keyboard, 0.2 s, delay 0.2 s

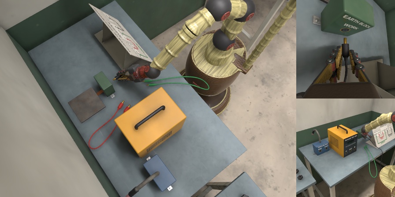R -207 1252 602, -69 68 24, -44 -66 61, 19. Base. Camera 2136, -3 94 34, 100 4 0

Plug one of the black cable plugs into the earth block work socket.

> a2 f2 s1 x19
